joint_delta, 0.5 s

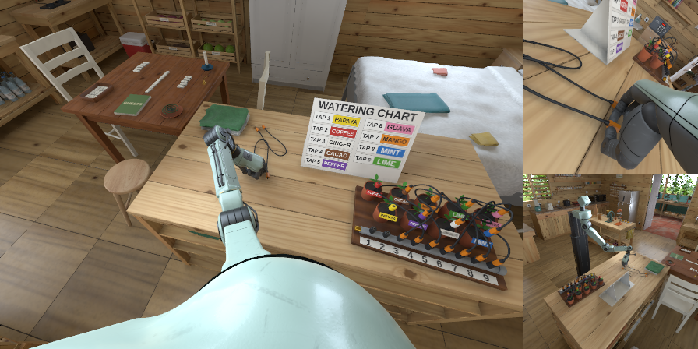R joints -31 38 64 -39 -114 104, 652 193 826, 3 -2 -100, 10 -100 2, 0, tips 22 41 128, 25 68 130, 8 52 78, -14 50 70. Torso joints 602. Base. Camera 103 18 1575, 59 15 -79, 25 -97 0

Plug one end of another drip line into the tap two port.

R500502513495488490500t502513494i502488494m500501499r500502498 B500500500
